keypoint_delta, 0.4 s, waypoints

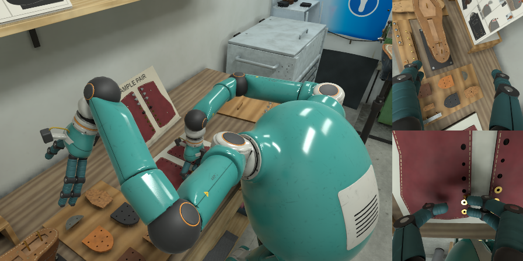R -12 758 773, -4 100 -6, 56 7 82, 30, tips 0 -25 129, 12 23 130, -12 23 130. L -319 482 489, -54 82 -18, -55 -19 81, 126, tips 0 75 145, 12 -74 147, -12 -74 147. Base. Camera 1611, 0 58 81, 100 0 0

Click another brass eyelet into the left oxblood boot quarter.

R497500495t500500500i500500500m500500500 L500500500 B500500500
